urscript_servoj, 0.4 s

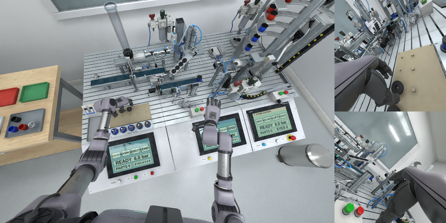R joints -9 6 115 164 35 -167, 523 -217 210, 56 -21 -80, 82 -2 57, 96, tips 15 -12 123, 26 105 124, 5 106 125, -16 106 122, -40 102 103. L joints 16 18 70 46 -60 -51, 539 349 49, 2 -2 -100, -81 58 -3, 50, tips 15 -14 125, 23 -79 125, 5 -79 125, -11 -40 66, -27 -37 59. Torso joints 599. Base. Camera 216 6 886, 36 4 -93, 11 -99 0
servoj([-0.1529, 0.0985, 1.9986, 2.8566, 0.6154, -2.9231]) # right
rq_move(0) # right
set_thumb([0.015, -0.012, 0.123]) # right
set_index([0.026, 0.105, 0.124]) # right
set_middle([0.005, 0.106, 0.125]) # right
set_ring([-0.016, 0.106, 0.122]) # right
set_little([-0.040, 0.102, 0.103]) # right
servoj([0.2868, 0.3138, 1.2155, 0.8047, -1.0399, -0.8839]) # left
rq_move(122) # left
set_thumb([0.015, -0.014, 0.125]) # left
set_index([0.023, -0.079, 0.125]) # left
set_middle([0.005, -0.079, 0.125]) # left
set_ring([-0.011, -0.040, 0.066]) # left
set_little([-0.027, -0.037, 0.059]) # left
set_torso([0.599])
set_base([0.000, 0.000, 0.0000])

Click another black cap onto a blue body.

servoj([0.3149, 0.3001, 1.1077, 0.8264, -0.9865, -0.9545]) # left
rq_move(137) # left
set_thumb([0.015, -0.018, 0.125]) # left
set_index([0.023, -0.076, 0.125]) # left
set_middle([0.005, -0.076, 0.125]) # left
set_ring([-0.012, -0.040, 0.065]) # left
set_little([-0.027, -0.037, 0.060]) # left
set_base([0.000, 0.000, -0.0001])
